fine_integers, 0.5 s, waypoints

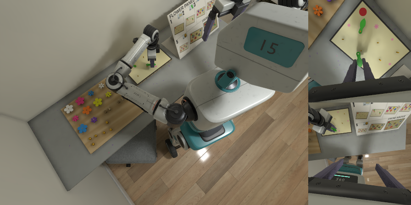R 290 -93 373, 0 0 -100, 0 -100 0, 128. L 463 163 67, -1 1 -100, 92 -40 -1, 22. Base. Camera -86 390 930, 33 -13 -94, -43 -90 -2
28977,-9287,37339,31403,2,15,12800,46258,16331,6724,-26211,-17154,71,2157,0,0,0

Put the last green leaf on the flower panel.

28971,-9297,37336,31415,2,0,12800,51674,8761,5843,-27678,-14832,-87,1259,-29,0,-2
